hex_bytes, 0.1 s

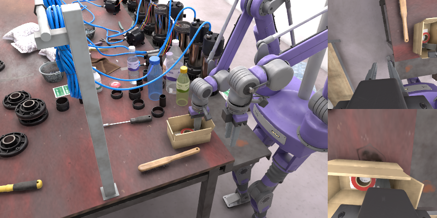R 151 954 938, 0 100 0, 97 0 25, 0. L 225 730 678, 0 100 0, -26 0 96, 29. Camera 972, 0 66 75, 100 0 0

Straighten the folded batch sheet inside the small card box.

8137ED8018017FE7B6FE6800800800800800800A34
